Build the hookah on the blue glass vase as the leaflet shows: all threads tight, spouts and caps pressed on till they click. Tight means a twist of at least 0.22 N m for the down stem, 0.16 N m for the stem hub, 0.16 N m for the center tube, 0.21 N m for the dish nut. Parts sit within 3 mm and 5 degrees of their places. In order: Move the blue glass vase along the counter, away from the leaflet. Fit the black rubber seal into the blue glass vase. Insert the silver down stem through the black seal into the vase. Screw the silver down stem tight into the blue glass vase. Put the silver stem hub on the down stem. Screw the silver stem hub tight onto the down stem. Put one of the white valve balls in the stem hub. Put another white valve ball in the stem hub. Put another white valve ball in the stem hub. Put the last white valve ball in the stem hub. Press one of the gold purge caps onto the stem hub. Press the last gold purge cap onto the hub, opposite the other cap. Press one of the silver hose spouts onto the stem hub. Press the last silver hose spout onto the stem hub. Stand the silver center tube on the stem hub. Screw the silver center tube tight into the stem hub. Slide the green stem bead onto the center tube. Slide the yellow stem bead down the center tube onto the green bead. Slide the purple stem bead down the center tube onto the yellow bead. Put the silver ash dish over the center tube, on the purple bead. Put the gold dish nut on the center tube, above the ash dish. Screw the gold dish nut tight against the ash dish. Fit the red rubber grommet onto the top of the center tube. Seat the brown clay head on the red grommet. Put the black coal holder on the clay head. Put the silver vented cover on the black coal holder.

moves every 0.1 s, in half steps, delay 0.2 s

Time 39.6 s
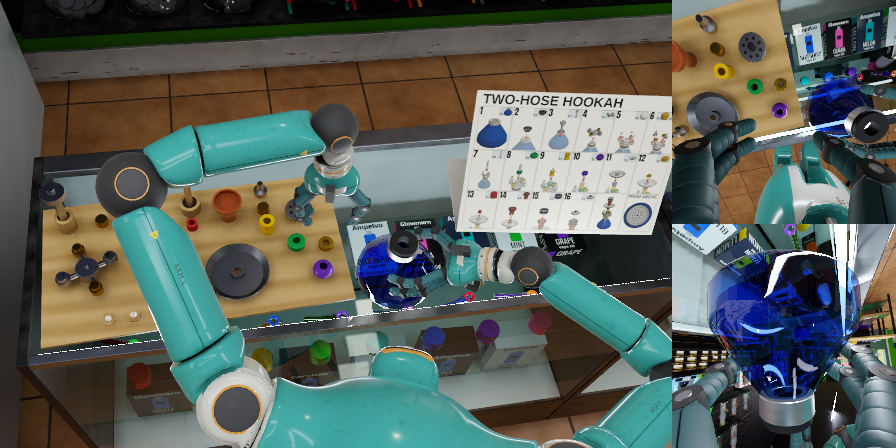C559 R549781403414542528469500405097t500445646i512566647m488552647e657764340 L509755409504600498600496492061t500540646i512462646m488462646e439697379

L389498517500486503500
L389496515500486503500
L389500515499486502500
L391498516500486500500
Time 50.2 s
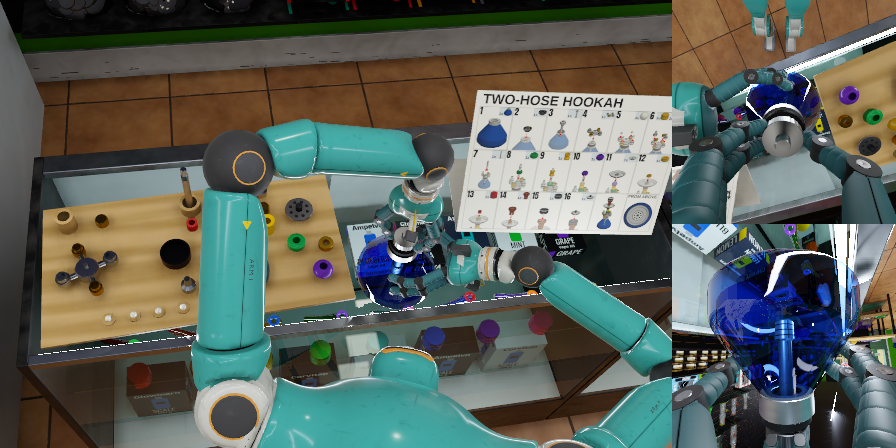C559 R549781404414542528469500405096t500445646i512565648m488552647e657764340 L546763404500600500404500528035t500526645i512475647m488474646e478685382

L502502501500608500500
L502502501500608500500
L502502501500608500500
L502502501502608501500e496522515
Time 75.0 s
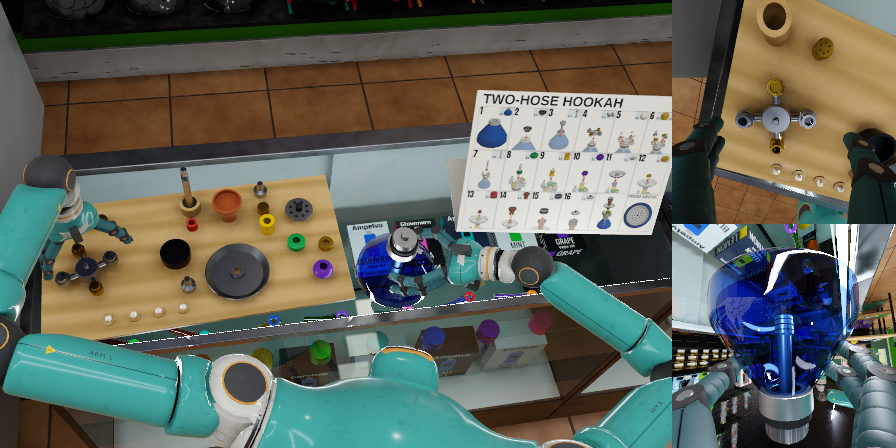C559 R549780404414541529469501405093t500447646i512563647m488550647e657764340 L401783401500600500587500549126t500575645i512426647m488426647e402714328

hold
hold
L503522500
L506544499t500496500i500504500m500504500
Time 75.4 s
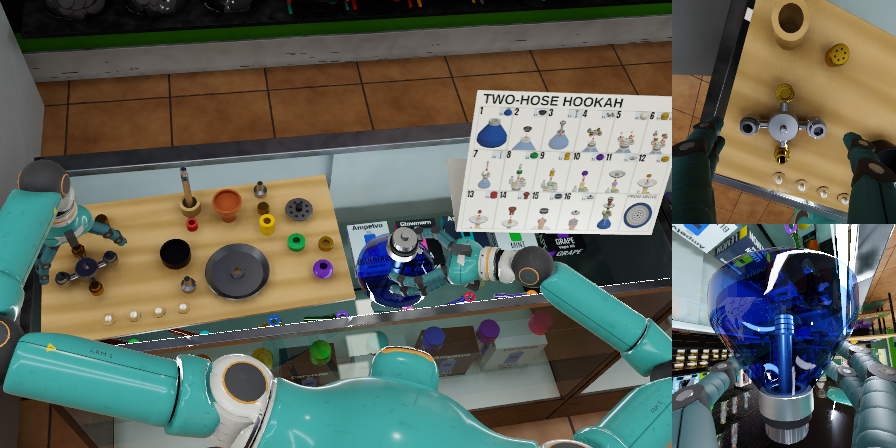C559 R549780404414541529469501405093t500447646i512563647m488550647e657764340 L400785401500600500586500551126t500575645i512426647m488426647e402714328

L506548499t500488500i500512500m500512500
L502538501t500488500
L499522502t500490500i500510499m500511500
Lt500499501i500498500m500499500
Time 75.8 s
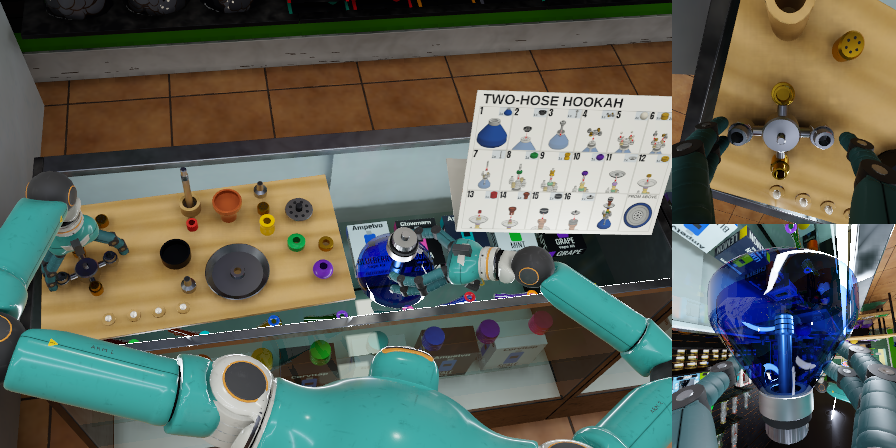C559 R549780404414541528469501405093t500447646i512563647m488550647e657764340 L400793401500600500586500551116t500568646i512434648m488434647e402714329

L502502501t500492504i500505503m500507503
Lt500481505i500514504m500515504
Lt500476503i500521503m500521503
Lm500520503
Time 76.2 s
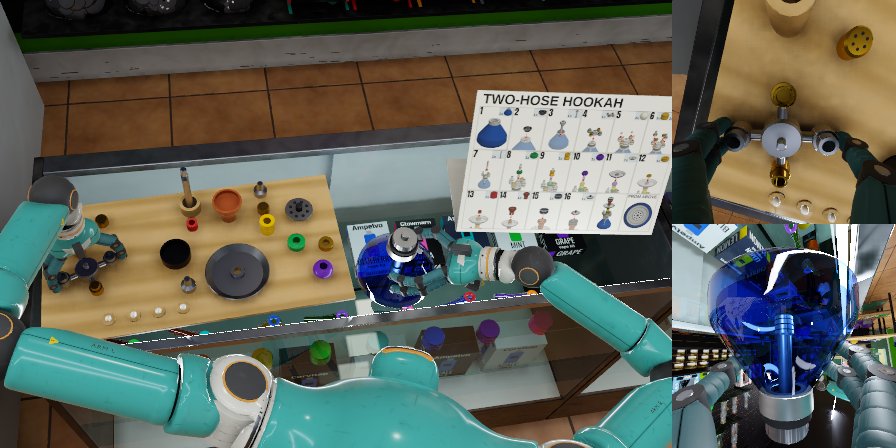C559 R549780404414541529469501405093t500447646i512563647m488550647e657764340 L401794401500600500586500551111t500564647i512435648m488435647e402714330

Lt500475501i500522502m500522502
L499500502
L499488502
L500476503
L502478501
L502488501
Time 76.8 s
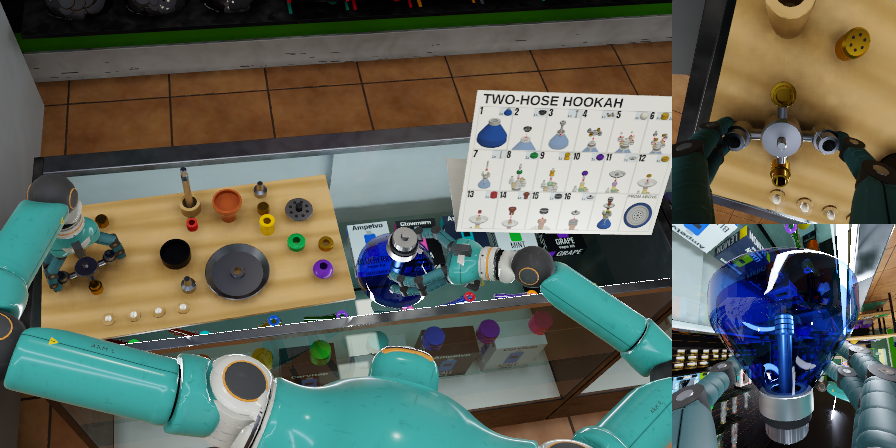C559 R549780404414541529469501405093t500447646i512563647m488550647e657764340 L400793401500600500586500551108t500563647i512438648m488437648e402714329

L499496502
hold
L503498500
L520482501500494500500
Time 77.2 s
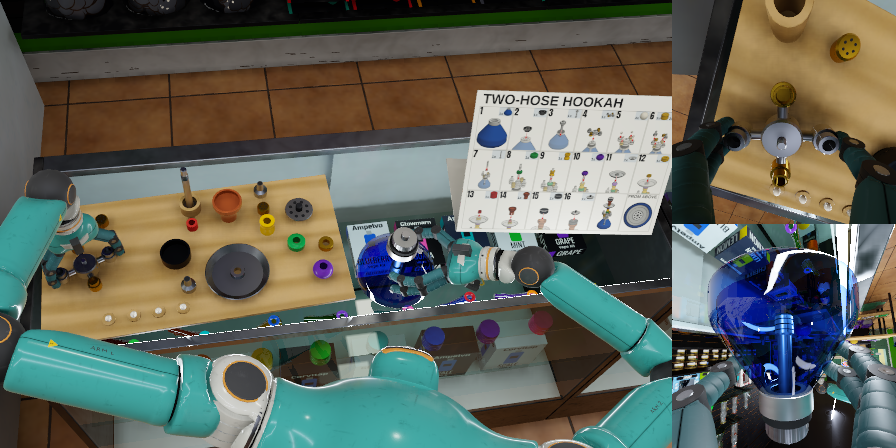C559 R549780404414541529469501405093t500447646i512563647m488550647e657764340 L400790401500600500586500551108t500563647i512438648m488437648e402714329

L541462503500486500500
L567452504500480500500
L586454503498472499500e499504507
L597460505498462499500e499508517
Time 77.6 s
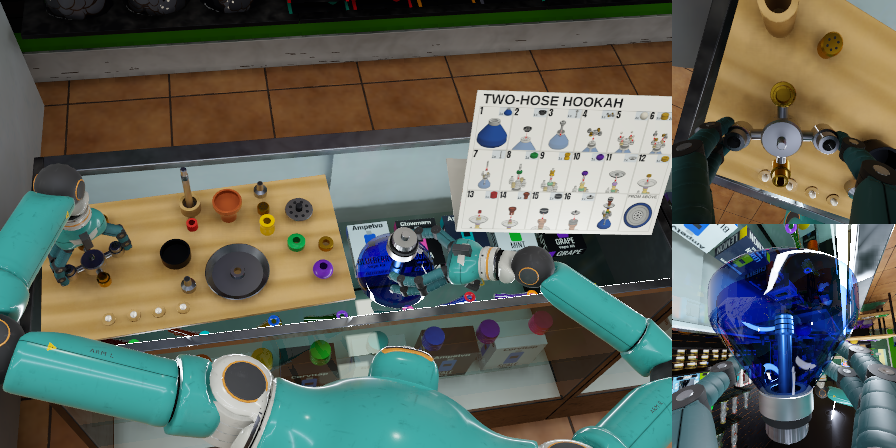C559 R549780404414541529469501405093t500447646i512563647m488550647e657764340 L407785401500600501582500557108t500563647i512438648m488437648e402713328

L601466506500456500500
L606470504498454499500
L606472504498452499500
L604474506498452499500
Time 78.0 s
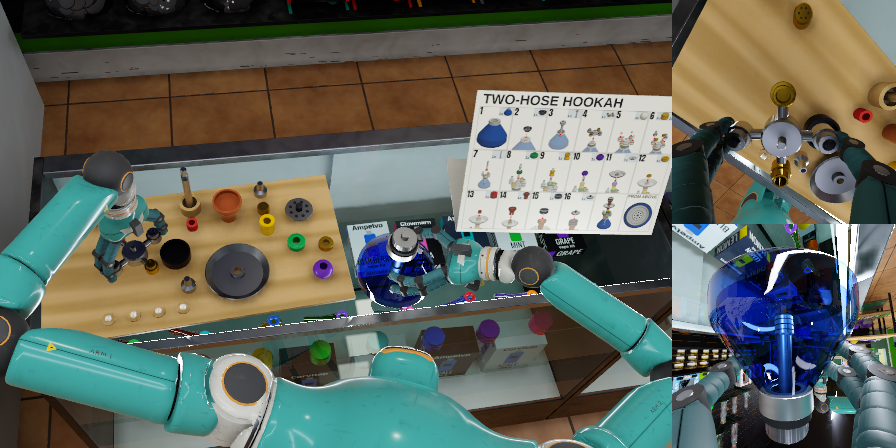C559 R549780404414541529469501405093t500447646i512563647m488550647e657764340 L428777401499600500563500578108t500563647i512438648m488437648e402714331

L603474505500454497500
L604472503500454497500
L606472504498452499500
L604472506498452499500
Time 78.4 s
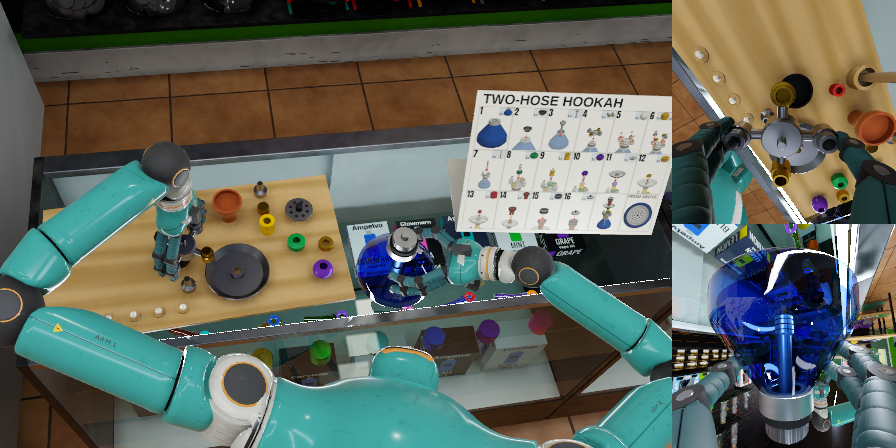C559 R549780404414541528469501405093t500447646i512563647m488550647e657764340 L450771402500600500532500595108t500563647i512438648m488437648e404715342

L604474506500452500500e539498584
L603474505500452500500e549496585
L604472503498454499500e558494584
L604474503498454499500
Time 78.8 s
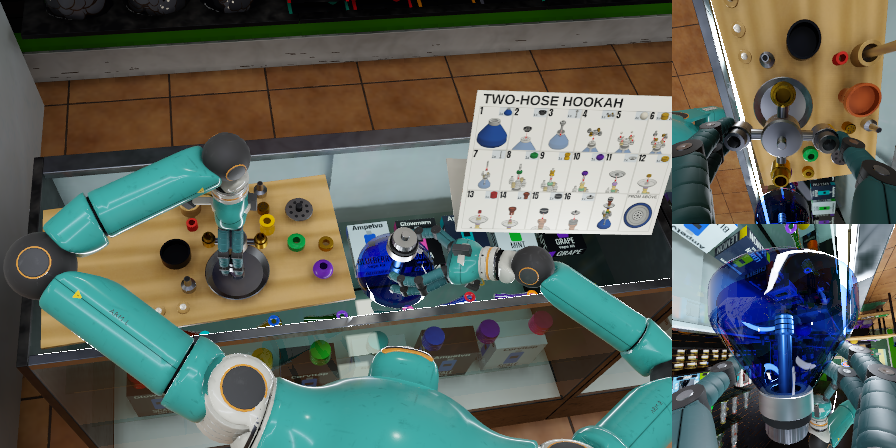C559 R549780404414542529469501405093t500447646i512563647m488550647e657764340 L473765403500600500497500600108t500563647i512438648m488437648e410717360

L604472506500452500500
L604472506500452500500
L603472505500452497500
L604474503500452497500
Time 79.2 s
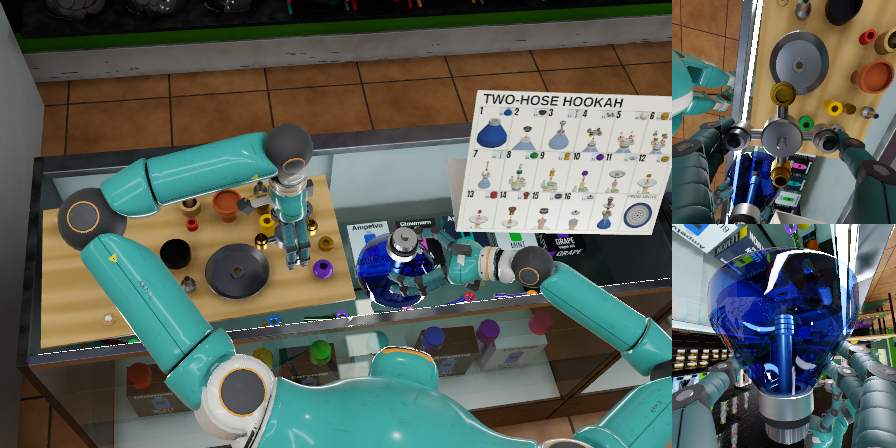C559 R549780404414541529469501405093t500447646i512563647m488550647e657764340 L496759404499600500463500593108t500563647i512438648m488437648e425715378

L604474503500454500500
L604474503500454500500e595468532
L603476505501452498500
L603484505501456498500
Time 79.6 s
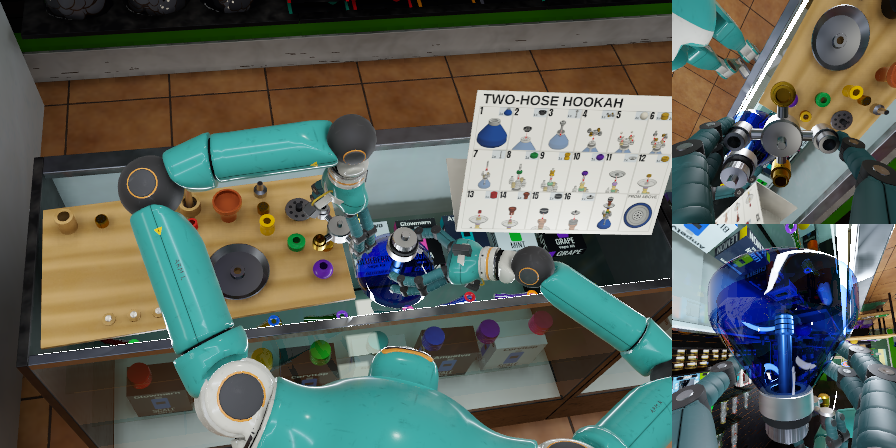C559 R549780404414541529469501405093t500447646i512563647m488550647e657764340 L519754404499600500433500574108t500563647i512438648m488437648e445710390

L601496503498464499500
L583508504498474499500
L556518505501482498500
L526514503
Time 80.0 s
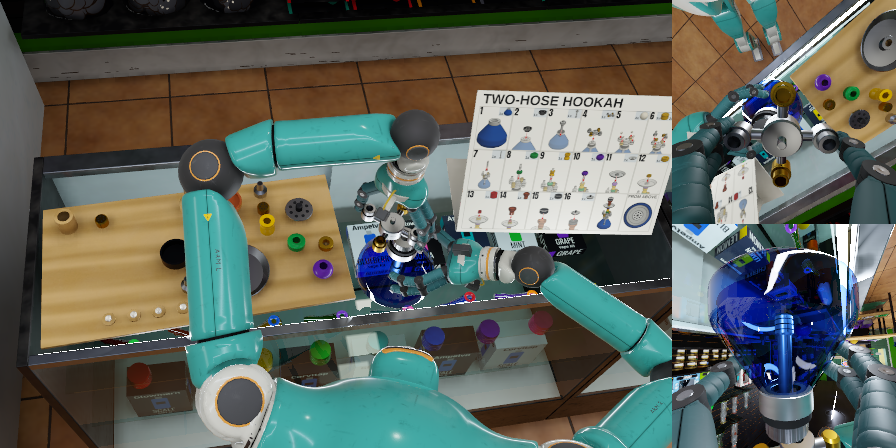C559 R549780404414541528469501405093t500447646i512563647m488550647e657764340 L541751405500600499414500550108t500563647i512438648m488437648e466705394

hold
hold
hold
L499506502
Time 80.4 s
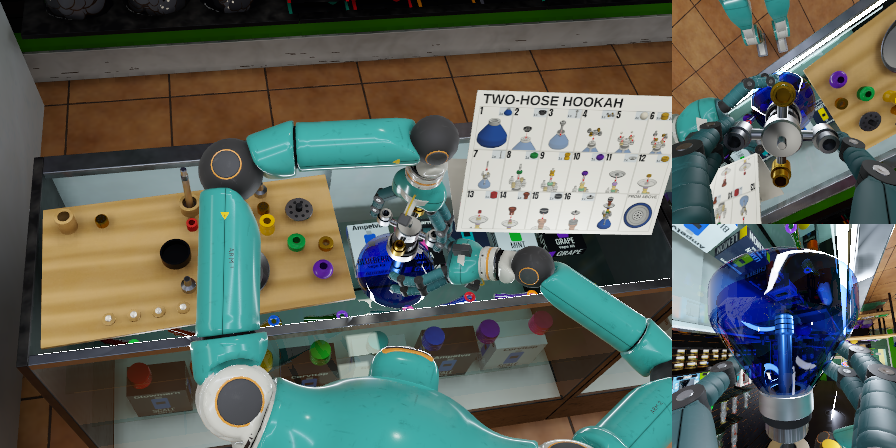C559 R549780404414541529469501405093t500447646i512563647m488550647e657764340 L546754405500600500411500545108t500563647i512438648m488437648e473705395

L499510502
L497510503
L499508502
L499508502
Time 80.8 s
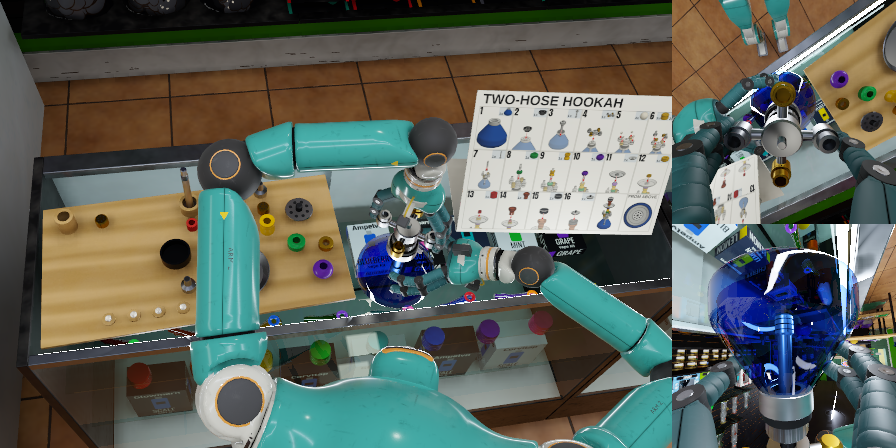C559 R549780404414541529469501405093t500447646i512563647m488550647e657764340 L546755405500600500411500546108t500563647i512438648m488437648e473706396

L502508501
L502506501
hold
hold
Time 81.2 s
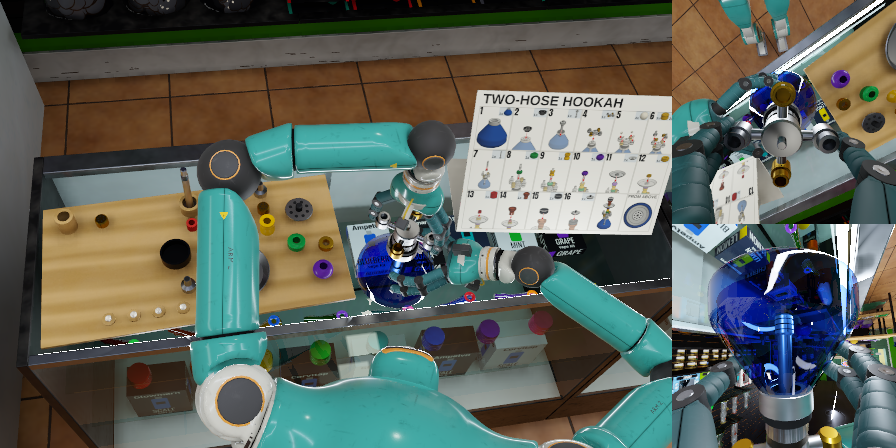C559 R549780404414541529469501405093t500447646i512563647m488550647e657764340 L546757405500600500411500546108t500563647i512438648m488437648e472707396

hold
L500498500
L500498500500506500500
L500498500500544500500
L501498498500586500500
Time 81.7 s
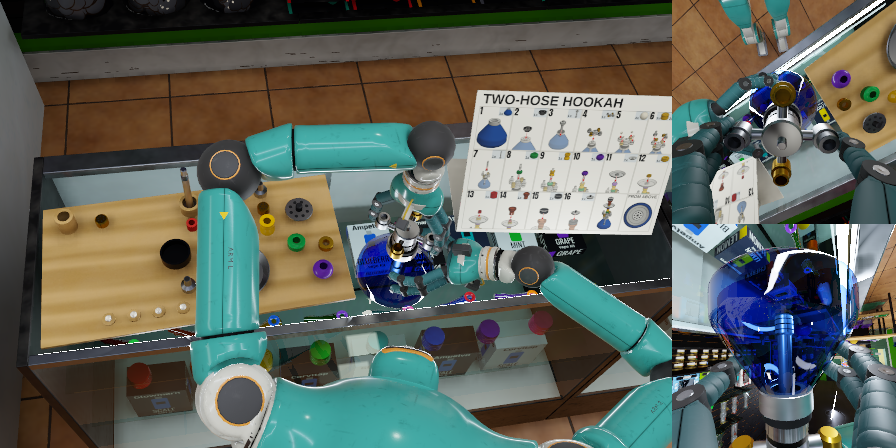C559 R549780404414541528469501405092t500447646i512563647m488550647e657764340 L546757405500600500411500546108t500563647i512438648m488437648e472707396

L501498498500606500500
L501498498500610500500
L501498498502610501500
L501498498502608501500
